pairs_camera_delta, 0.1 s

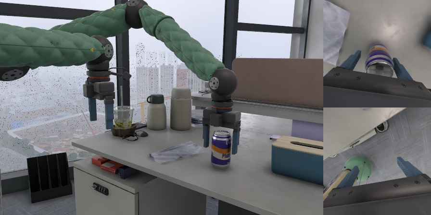R -184 40 828, 0 98 19, 58 16 -80, 110. L 189 127 881, 0 98 19, 77 13 -62, 90. Camera 358, 0 -98 -19

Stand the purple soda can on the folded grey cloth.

L: position x=+0 y=-1 z=+0 grip=-40
